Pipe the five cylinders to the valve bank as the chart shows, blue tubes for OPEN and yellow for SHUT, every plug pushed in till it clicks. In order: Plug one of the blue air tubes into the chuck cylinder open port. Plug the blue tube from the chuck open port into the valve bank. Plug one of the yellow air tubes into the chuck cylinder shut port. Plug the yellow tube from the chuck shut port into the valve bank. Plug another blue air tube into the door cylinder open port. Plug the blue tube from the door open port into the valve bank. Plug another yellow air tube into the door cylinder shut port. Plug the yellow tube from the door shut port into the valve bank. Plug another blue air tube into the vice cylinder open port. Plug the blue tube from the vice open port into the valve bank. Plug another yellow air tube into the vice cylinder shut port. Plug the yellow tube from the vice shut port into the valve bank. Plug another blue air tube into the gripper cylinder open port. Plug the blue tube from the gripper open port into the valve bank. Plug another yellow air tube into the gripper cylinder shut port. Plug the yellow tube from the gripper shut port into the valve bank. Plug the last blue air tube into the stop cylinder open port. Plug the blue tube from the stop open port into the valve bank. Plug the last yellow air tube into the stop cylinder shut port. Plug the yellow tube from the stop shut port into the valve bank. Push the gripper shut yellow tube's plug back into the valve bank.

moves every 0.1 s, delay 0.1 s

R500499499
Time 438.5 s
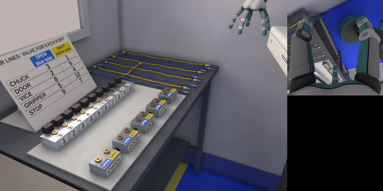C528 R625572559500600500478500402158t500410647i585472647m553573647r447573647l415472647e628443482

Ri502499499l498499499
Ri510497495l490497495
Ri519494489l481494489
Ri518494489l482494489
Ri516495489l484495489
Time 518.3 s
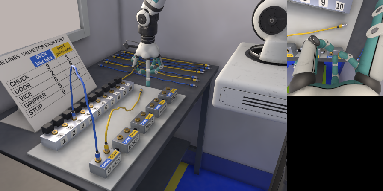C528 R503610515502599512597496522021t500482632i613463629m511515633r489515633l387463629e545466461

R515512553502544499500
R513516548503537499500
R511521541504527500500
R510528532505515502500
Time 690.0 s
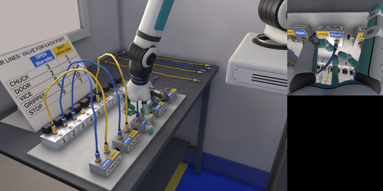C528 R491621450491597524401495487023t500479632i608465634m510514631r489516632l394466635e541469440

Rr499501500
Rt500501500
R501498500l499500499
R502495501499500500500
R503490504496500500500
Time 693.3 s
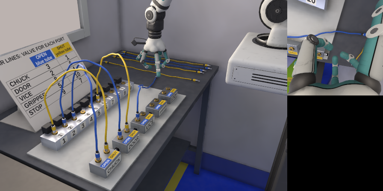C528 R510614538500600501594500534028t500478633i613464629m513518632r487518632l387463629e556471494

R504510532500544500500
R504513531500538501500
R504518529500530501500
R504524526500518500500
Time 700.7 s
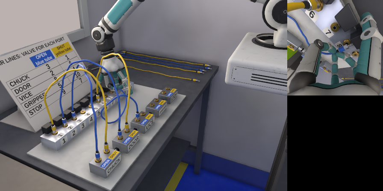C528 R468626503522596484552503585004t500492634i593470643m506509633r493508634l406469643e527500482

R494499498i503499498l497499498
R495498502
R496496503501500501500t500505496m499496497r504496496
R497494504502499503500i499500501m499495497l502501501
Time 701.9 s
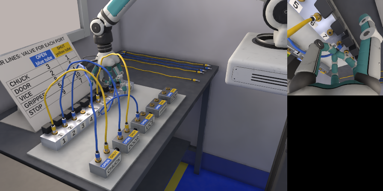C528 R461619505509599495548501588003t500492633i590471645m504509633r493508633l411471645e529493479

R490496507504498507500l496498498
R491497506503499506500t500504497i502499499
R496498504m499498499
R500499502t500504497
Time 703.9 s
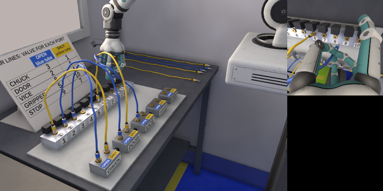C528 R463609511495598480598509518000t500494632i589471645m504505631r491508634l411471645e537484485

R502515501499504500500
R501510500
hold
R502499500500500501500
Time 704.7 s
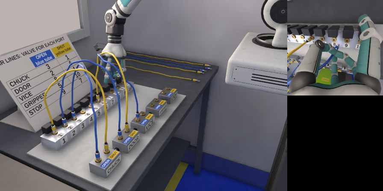C528 R463614511492597479599510510000t500494632i589471645m504505631r491508634l411471645e536487487

R495505495494499510500
R496506496494499510500
R497505496495499508500
R500504497
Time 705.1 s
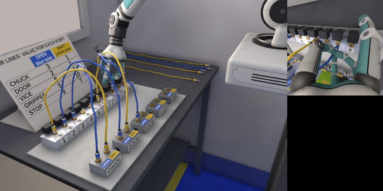C528 R461616510481594472597522511000t500494632i589471645m504505631r491508634l411471645e537488488

R502504498
R502504498
R502504499
R502504500
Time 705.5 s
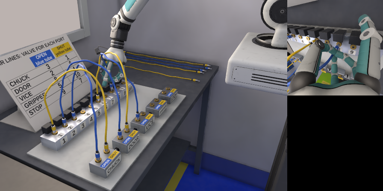C528 R461618508480593470596524511000t500494632i589471645m504505631r491508634l411471645e537489489

R501505501
R501505500
Rm493490490
hold
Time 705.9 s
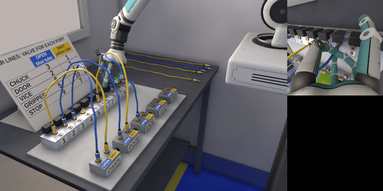C528 R460620509479593470596525511000t500494632i589471645m504505631r491508634l411471645e536490490

hold
R502504500
R502507500
R502509499
R503511499
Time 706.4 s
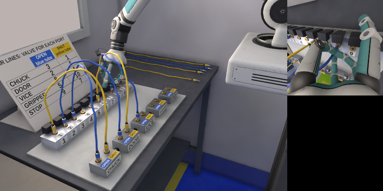C528 R460620509479593470596525511000t500494632i589471645m503505631r491508633l411471645e536490490

R503512499
R503512499r513486487
R502509499
hold
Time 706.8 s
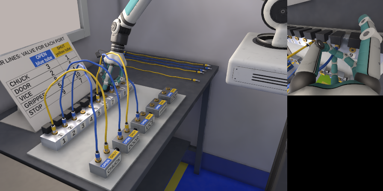C528 R461622509479593470596525511000t500494631i589471645m503504630r491508633l411471645e535492490

hold
R503504499
R502500499
R502498499
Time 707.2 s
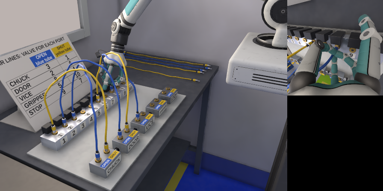C528 R461622509479593470596525511000t500494631i589471645m503504630r491508633l411471645e535492490

R502496499
R502497499
R502498500r513486486
hold
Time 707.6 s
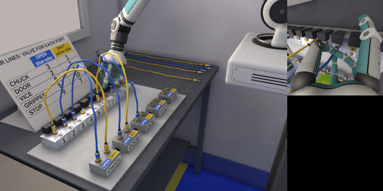C528 R460621509480593470596524511000t500494632i589471645m503505631r491508634l411471645e536491490

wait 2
R501498500t500508491i506498497m497495494r509491490l494498497
Rt500497497i513496492m503504499r503500496l484495490
Rt500488501i520494487m507510502r499506499l484495490
Rt500487502i514495491m507510503r498508500l487496491
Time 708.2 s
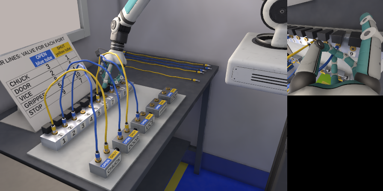C528 R461621508480593470596524511001t500493631i594469642m504505630r491508633l405469642e536490490

Rt500490502i509497493l489497491
Rt500497500i506498495r498503500
Rm501501500
Rl498499498
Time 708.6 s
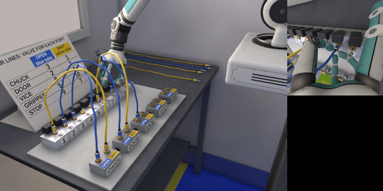C528 R461620508480593470596524511021t500481633i610464632m510515633r489515633l389464631e536490490

R502497500
R502494500
R501487503504499498500
R501479506510498494500
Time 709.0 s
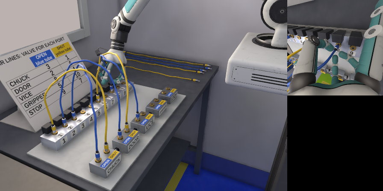C528 R461619508480593470596524511021t500481632i613463629m511515633r489515632l388463629e536489489

R501470509517498490500
R502463513523498486500
R502454517527498486500
R503448519529499488500
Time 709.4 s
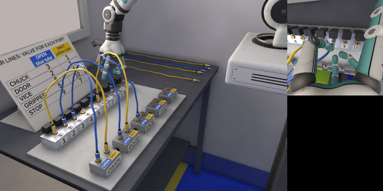C528 R461608513494600493598507517021t500481632i613464629m511515633r489515632l388463629e537482482

R503443518525498492500
R503440515518496496500
R506440514510495499500
R508444513502494501500
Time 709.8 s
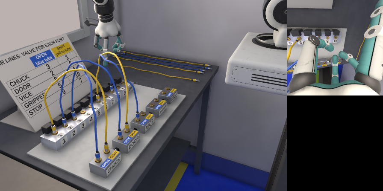C528 R462583522505596528597489520021t500481632i613464629m511515633r489515632l388463629e542471473

R517456519496494501500
R529470527493496501500
R539484534490498501500
R544493538488497500500
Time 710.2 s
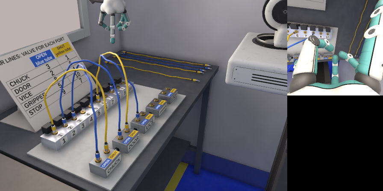C528 R469564530501597525596492528021t500481632i613464629m511515633r489515632l388463629e553462474

R544501535490491499500
R540507528492482499500
R535513517495471499500
R530517509498463499500
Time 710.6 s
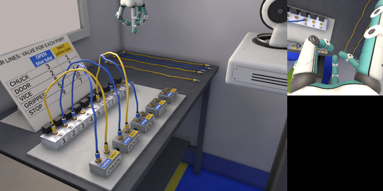C528 R488564545499600510590497543021t500481632i613464629m511515633r489515632l388463629e562459481

R527519505499459499500
R526520505499458499500
R525520505499458500500
R525520505499458500500
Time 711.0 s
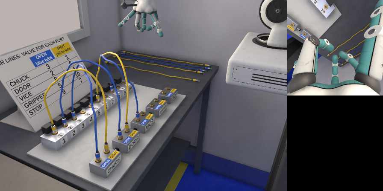C528 R500573548496600505549498587021t500481632i613464629m511515633r489515632l388463629e566458484

R525520505500457499500
R526521505500457499500
R526521505500456499500
R526520505500456499500
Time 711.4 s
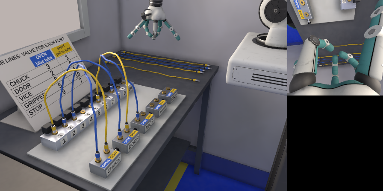C528 R510582550494600501486498599021t500481632i613464629m511515633r489515632l388463629e569459488

R526520505501456499500
R527521504501455499500
R527522504501454499500
R528522505501454499500
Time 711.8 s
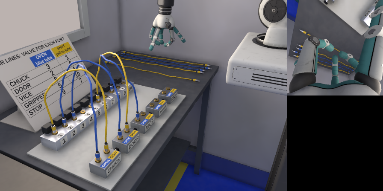C528 R522592553496600498426498568021t500481632i613464629m511515633r489515632l388463629e570461493

R527522505501454499500
R527521505501454499500
R528521504502454499500
R527522504502454500500
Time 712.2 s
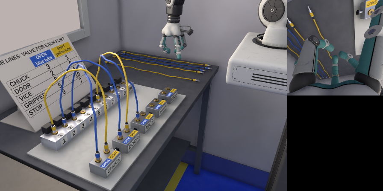C528 R534602555499600497400499503021t500481632i613464629m511515633r489515632l388463629e572465499

R527522504501454500500
R527522504501454500500
R527522505502456500500
R527524504502463500500
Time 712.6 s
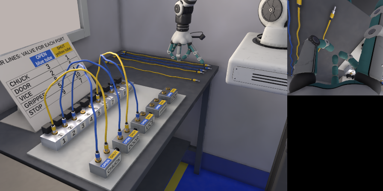C528 R545612557500600499422499437021t500481632i613464629m511515633r489515632l388463629e574468504

R526527504501473500500
R525531504500485500500
R522530503500494500500
R514517501501498500500
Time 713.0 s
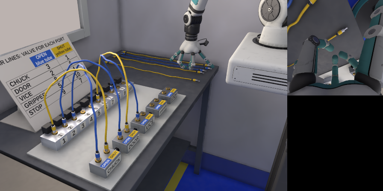C528 R557625560500600499455499411021t500481632i613464629m511515633r489515632l388463629e577475512

R505505500
hold
hold
hold
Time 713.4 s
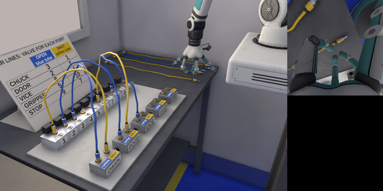C528 R560630560500600500457500410021t500481632i613464629m511515633r489515632l388463629e578478515

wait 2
R500499498
hold
R500499498
hold
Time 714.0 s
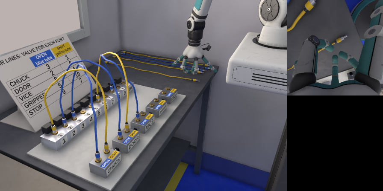C528 R560630560500600500456500410021t500481632i613464629m511515633r489515632l388463629e578478515

hold
R501501499
R500513500500502500500
R499525501500504500500
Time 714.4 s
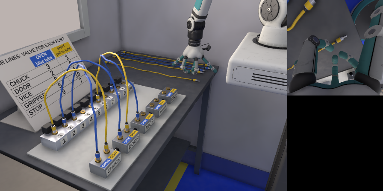C528 R560630560500600500456500410021t500481632i613464629m511515633r489515632l388463629e578478515

R499526501500503500500
R500519500500502500500
R500512499
R501508499
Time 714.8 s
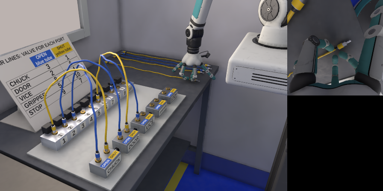C528 R560641561500600500453500412021t500481632i613464629m511515633r489515632l388463629e576486520

R501504499
hold
Rr500500501
Rt500500501
hold
Rr500500501
Rt500501501m499500501r501499501
Rt500504501m497497501r503496501
Rt500504500
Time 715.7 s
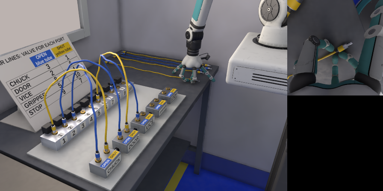C528 R560643561500600500452500412020t500482632i613464629m511514632r489515632l388463629e575487521

Rt500505500m497496500r503496500
Rt500505500m497496500r503496500
Rt500504500m498496500r503496500
Rt500504500m498496500
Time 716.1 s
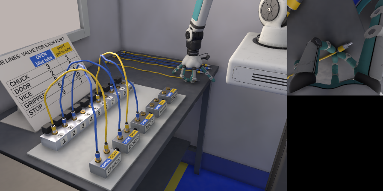C528 R560643561500600500452500412008t500488632i613464629m507510632r493510632l388463629e575487521

R501502499t500505500m497496500r503496500
Rt500501500m497496500r504496500
Rm497497500r501500499
Rt500505497i499500501m497496497r503497497l501501501
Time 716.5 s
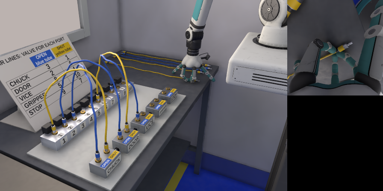C528 R559642561500600500452500412004t500490634i613464629m507508634r494508634l388463629e575487521

R501503499t500509494i496501503m495495494r505494494l505502505
R501501499t500512491i493502506m494493492r507492492l506502505
R501496499t500511492l506502505
R501488499t500510492i494502505l506502505
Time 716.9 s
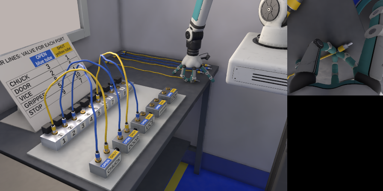C528 R559642561500600500452500412003t500491633i609465633m506507633r494508633l391465633e575487521

R501478499t500509493i494502505m495493494r506493494l506502505
R501471498t500506496i494502505m496496496r504495496l506502504
R499468496500503501500t500505497i494502504m497496497r504496497l506502504
R497469493500508501500i497501502l506502504
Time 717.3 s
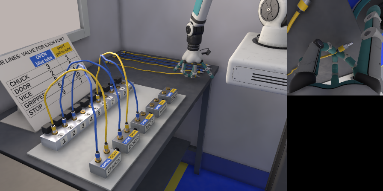C528 R560634561500600500452500412003t500491633i602467638m506508633r494508633l398467638e577481517

R493476487502517502500t500505496l507502504
R490485480502525503500i497501502
R488493476503530503500m496496496r504495496
R487498475504533503500t500507495i498501501m496495495r505494495l503501501
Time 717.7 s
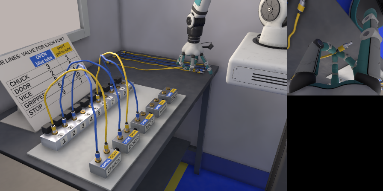C528 R557624555497600502432500427004t500491633i599468641m506508634r494508633l406469643e577471509

R488499477504529503500t500508494m495494494l503501501
R491500481503523502500t500509493i499500500m495493494r506493494l503501501
R492500485502519501500t500509492i498501501m494493493r506492493
R493500486502518501500t500510491i497501502m494492492r507491492
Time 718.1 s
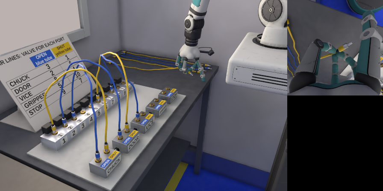C528 R551624546496599510408500462003t500491633i596469642m506508634r494508633l410471644e573468504

R493499486502518501500i496501502
R494500486502517501500t500510492i497501501
R494500488503516501500i499500500
R494500488503516500500t500509493i498500501m495493494r506493494l501500501
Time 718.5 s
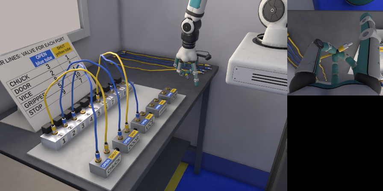C528 R548624540498599514401500488003t500491633i592470644m506508633r494508633l410471645e570467500

R494499488502516500500t500508494i497501501m495494494r505493494
R494499488502516500500t500507495m496495495r505494495
R493500486503518500500t500508493m495494494r505493494
R491500483503522499500t500505496m497496496r504495496
